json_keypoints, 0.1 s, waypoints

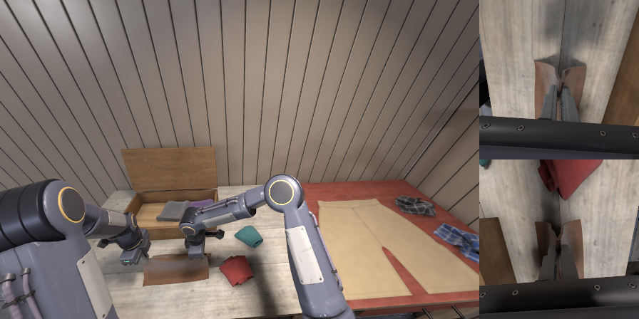R 395 124 114, 0 0 -100, -100 1 0, 6. L 395 347 113, 1 0 -100, 100 0 1, 6. Base. Camera 61 -5 796, 83 -6 -56, -8 -100 0
{"right": {"points": [394.6, 124.3, 233.8, 408.2, 124.3, 113.8, 382.0, 124.4, 113.7]}, "left": {"points": [394.3, 347.8, 233.0, 407.9, 347.3, 113.1, 382.2, 347.4, 112.9]}, "base": [0.0, 0.0, 0.000]}

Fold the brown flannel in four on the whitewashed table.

{"right": {"points": [417.6, 124.2, 262.3, 432.2, 124.4, 142.4, 404.8, 124.5, 142.2]}, "left": {"points": [418.8, 347.2, 261.6, 432.3, 346.9, 141.6, 405.3, 347.0, 141.6]}, "base": [0.0, -0.1, 0.000]}
